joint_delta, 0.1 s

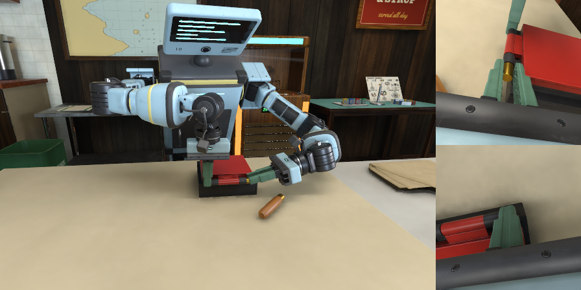R joints 122 17 -93 80 92 -90 70, 560 -63 58, -1 -2 -100, -11 -99 3, 0. L joints 86 33 -59 75 -48 64 -79, 574 65 61, -10 -96 -26, -99 10 0, 15. Torso joints 371. Base. Camera 1166 -177 373, -92 22 -32, 23 97 0

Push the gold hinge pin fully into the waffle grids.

R497502503503499510500500 L496495501501503497497485 B500500500
